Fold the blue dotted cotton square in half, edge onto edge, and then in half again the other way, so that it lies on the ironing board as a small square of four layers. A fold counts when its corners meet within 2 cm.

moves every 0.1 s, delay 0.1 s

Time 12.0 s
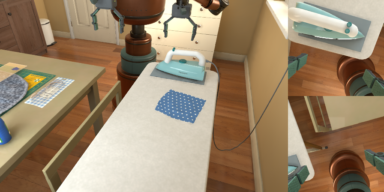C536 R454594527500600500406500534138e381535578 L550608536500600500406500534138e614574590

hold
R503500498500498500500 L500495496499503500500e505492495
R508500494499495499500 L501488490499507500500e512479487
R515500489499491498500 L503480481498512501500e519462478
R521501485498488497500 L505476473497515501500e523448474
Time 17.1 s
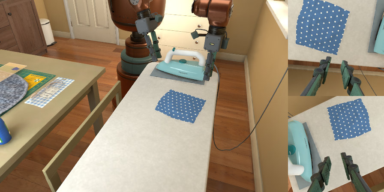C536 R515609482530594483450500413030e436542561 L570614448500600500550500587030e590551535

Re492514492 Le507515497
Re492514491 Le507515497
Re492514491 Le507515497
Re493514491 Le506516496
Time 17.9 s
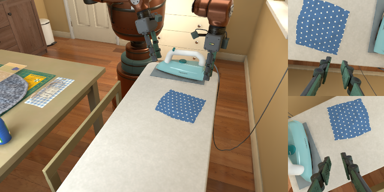C536 R515609482530594483450500413030e430552555 L570614448500600499549500587030e595561533

Re495514491 L500498500e505515495
Re495514490 Le504515495
Re495514490 Le504516495
Re495515490 Le504516495
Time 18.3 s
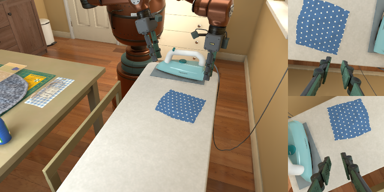C536 R515608482530594483450500413030e428557552 L570614448500600500550500587030e597566532

Re496515490 Le504515494
Re496515490 Le504515494
Re497515490 Le503516494
Re497514490 Le503516494
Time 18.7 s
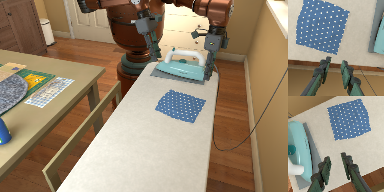C536 R515608482530594483450500413030e426563548 L570614448500600500550500587030e598573529

Re497514490 Le502516494
Re497514490 Le502515494
Re498514490 Le502515494
Re498514490 Le502514494
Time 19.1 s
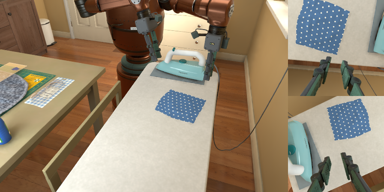C536 R515608482530594483450500413030e425567545 L570614448500600500550500587030e599576528

Re498514490 L500500501e502515494
Re499514489 Le501515493
Re499514489 Le502513494
Re499514489 Le502511494
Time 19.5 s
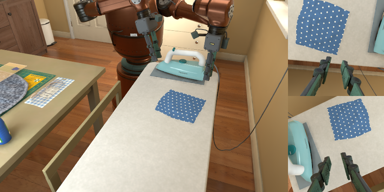C536 R515608482530594483450500413030e424572542 L570614448500600500550500587030e600581526

R500500501e499514489 Le503508495
Re500514489 Le503507496
Re500513490 Le502505497
R500500500e500511492 L499500500e502503498
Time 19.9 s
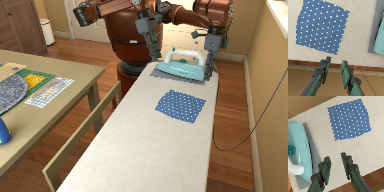C536 R515609482530594483450500413030e423576538 L570614448500600500549500587030e600584524

Re501509493 Le502502498
Re501509494 Le501502499
Re500508494 Le501502499
hold
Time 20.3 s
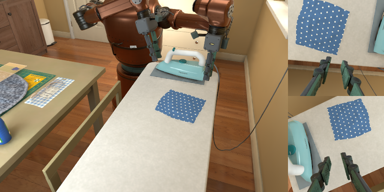C536 R515609482530594483450500413030e423581535 L570614448500600500550500587030e601585523

R499501501e500506495 Le501502499
Re500506496 L500500501
R499501501 L500501501
hold
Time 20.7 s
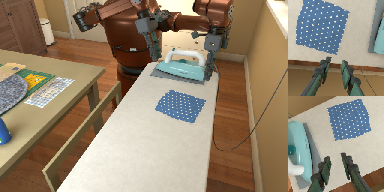C536 R515609483530594483450500413030e423582534 L570614448500600500550500587030e601586523

Re501502499 Le500500500
hold
hold
hold
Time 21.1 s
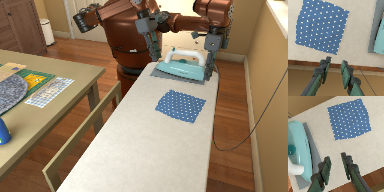C536 R515609482530594483450500413030e423583533 L570614448500600500550500587030e601586523

hold
hold
hold
hold
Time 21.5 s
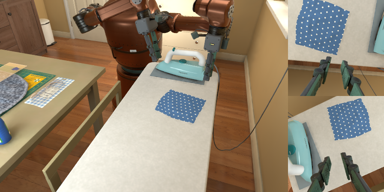C536 R515609482530594483450500413030e423583533 L570615448500600500550500587030e601586523

Le501495502
Le502489504
Re500500499 Le503482507
Le502480508
Le502480509
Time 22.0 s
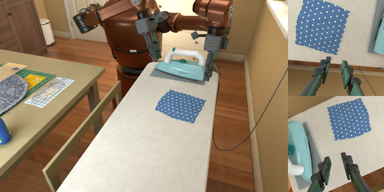C536 R515609482530594483450500413030e423583533 L570615448500600500550500587030e601583524

Le501482507
Le501484507
Le501486507
Le500485506
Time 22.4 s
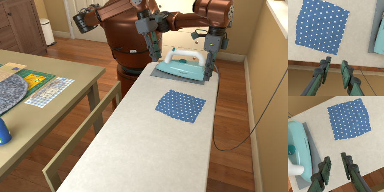C536 R515609482530594483450500413030e423583533 L570615448500600500550500587030e602577526

hold
Le499486505
hold
Le499486506
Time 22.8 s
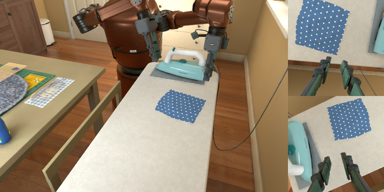C536 R515609482530594483450500413030e423583533 L570615448500600500550500587030e602573528

hold
Le498487504
hold
Le498488504
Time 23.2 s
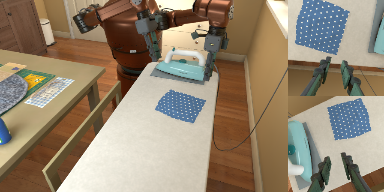C536 R515609482530594483450500413030e423583533 L570615448500600500550500587030e601569529

Le498488504
Le497487503
Le497488503
Le497488504
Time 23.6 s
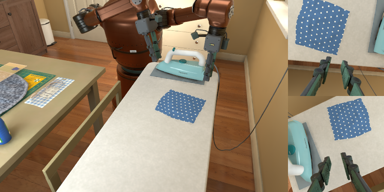C536 R515609482530594483450500413030e423583533 L570615448500600500550500587030e601565530

Le497487505
hold
Le497490503
hold
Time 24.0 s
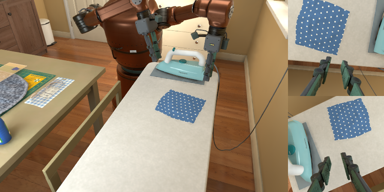C536 R515609482530594483450500413030e423583533 L570615448500600500550500587030e600561531

L500499500
hold
hold
hold
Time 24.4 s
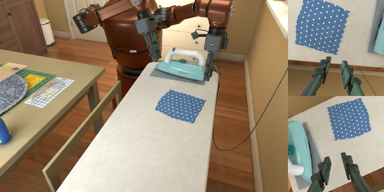C536 R515609482530594483450500413030e423583533 L570615448500600500550500587030e599559532

R509500493 L499500499
R519502485 L499502498
R529507477 L499508496e500505497
R533513473 L499515496
R533523471 L499524495
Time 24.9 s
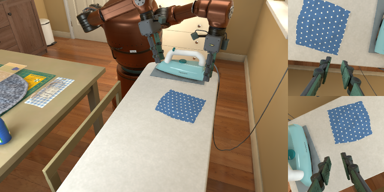C536 R520610478530594484451501413030e430582534 L570616447500600500550500587030e599559531

R532533472 L498531496
R527542477 L498537496
R521547483 L499540498
R514547489 L499537499
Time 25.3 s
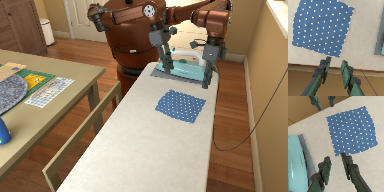C536 R531620469530594484451501413030e447583538 L569625445500600500550499587030e599562530

R508544493 L499532500499500501500
R504537496 L499525500
R502530499 L500519501
R501519500 L500511501
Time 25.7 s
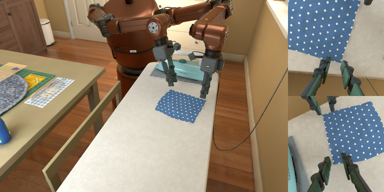C536 R534635465530594484451500413030e452591538 L569637445500600500550500587030e599564529

hold
hold
hold
hold
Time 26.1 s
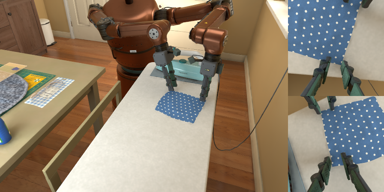C536 R535640465530594483450500413030e451594538 L569640445500600500550501587030e600565529

hold
hold
R498498501 L499498501
hold
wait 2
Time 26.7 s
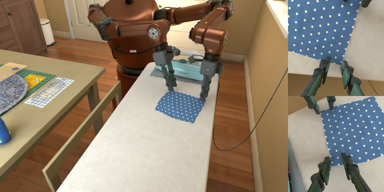C536 R534639465530594483450500413030e451594538 L569640445500600500550501587030e600565529

hold
R500503501 L500503500
R501510500 L500509499
R501515500 L500514499
R501515500 L500515499501500499500
L500513500
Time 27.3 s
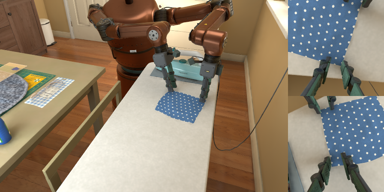C536 R535642465530594483450500413030e451596538 L569643444500600500550500587030e599566529

L499509501
L499507501
L500506501
L500505501
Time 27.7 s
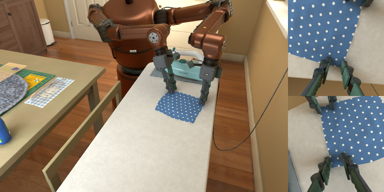C536 R535644465530594483450500413030e451597538 L569645444500600500550500587029e599566528

hold
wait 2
R500501500
R500504500 L500504501
R500506500 L500503501
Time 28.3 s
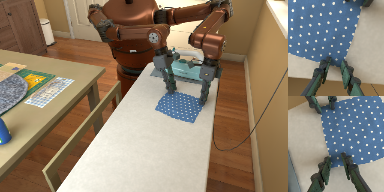C536 R535644465530594483450500413030e451597538 L569645444500600500550500587030e599566528

R500506500
R500505500
R500504499501500501500
hold
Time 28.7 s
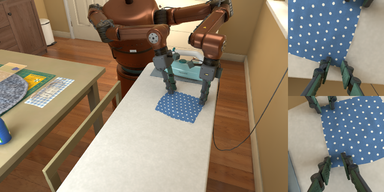C536 R535645465530594483450500413030e450598537 L569645444500600500550500587029e599566528

hold
hold
hold
R500503500500500500490 L499503501500500500490
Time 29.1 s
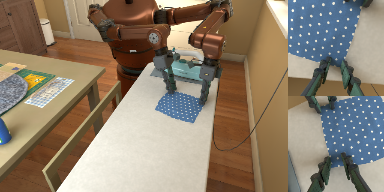C536 R535645465530594484451500413030e452597538 L569645444500600500550500587029e599566528

R500503500500500500490 L499503501500500500490
R500503500500500500490 L500503501500500500490
R500502500500500500490 L500503501501500500490
R500502500500500500490 L501503501501500500491
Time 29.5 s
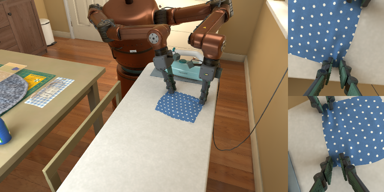C536 R535645465530594484451500413019e451597538 L569645444500600500550500587018e599566528

R500502500500500500492 L500502501501500500492
R500502500500500500494 L500502501500500500495
L500502501
R499502501 L500502501
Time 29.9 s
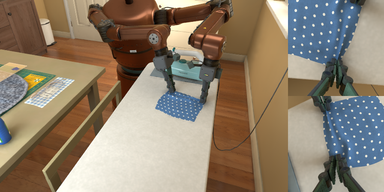C536 R535645465530594484451500413002e451597538 L569646444500600500550500587003e599566528

R499502501
L500503501
R500503500
hold
hold
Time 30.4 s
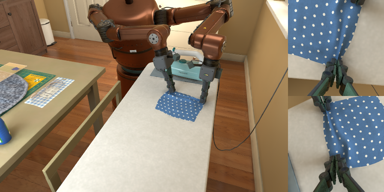C536 R535645465530594483451500413002e451597538 L569646444500600500550500587003e599566528

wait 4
R500502500
hold
hold
hold
R500503500
hold
hold
hold
R500502501
hold
R500503500
hold
hold
hold
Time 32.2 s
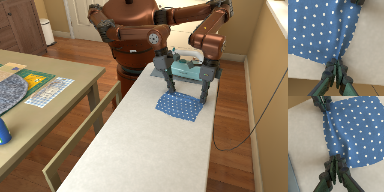C536 R535645465530594483451500413002e451597538 L569646444500600500550500587003e599566528

hold
R500502500
hold
hold
R500503500
hold
hold
hold
R500502501
hold
R500503500
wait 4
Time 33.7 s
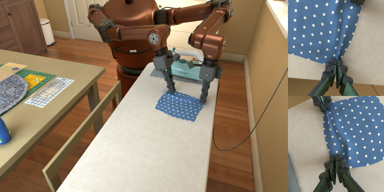C536 R535645465530594483451500413002e451597538 L569646444500600500550500587003e599566528

R500502500 L500504501
hold
L500503501
R500503500
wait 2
R500493505500503501500 L498493501501503500500
R500482510500507501500 L495482502501507499500
R501469516502513500500 L490469501503512498500
R501459520505518499500 L486459501504517497500
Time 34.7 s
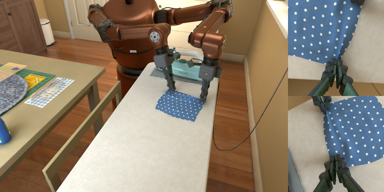C536 R535643467528594482447500415002e451597538 L568643444500600501553499585003e599566528

R503455523508523498500 L481455500506522495500
R505455525510526497500 L479455499507527494500
R508454525510529497500 L476454499507530493500e471482482
R509453523510530496500 L474452499506531493500e470480484
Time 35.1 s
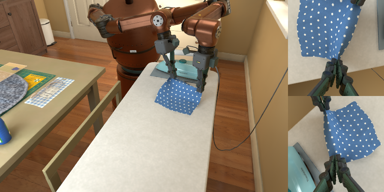C536 R536628474526595483426508433002e450591538 L563629444507600506573491567003e594562524

R511452520509529495500 L475451499505530492500e470479486
R511451515508527495500 L476450498504527492500e471481488
R508450511507524494500 L477450498503524492500e470480488
R503452507506520494500 L475452497503521493500
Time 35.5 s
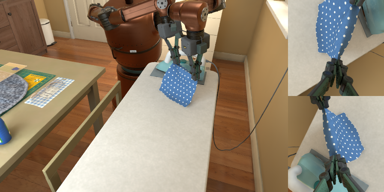C536 R540611480526595484409518462002e454581540 L554612444518598507590481538003e584556519

R491461502505516495500 L468461496502517494500
R478475498503512496500e478490493 L460475495501513495500
R465495494 L454495493500508497500
R456511492 L452511492
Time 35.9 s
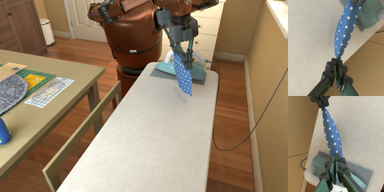C536 R535599481528595484405525482002e451574540 L541600442526596505595474519003e571550514

R452521491501501500500 L451521491e468500485
R451524491500500502500 L451524491500500502500
R451525491500500505500 L451524491499500505500
R452526492499500507500 L451525492498500508500
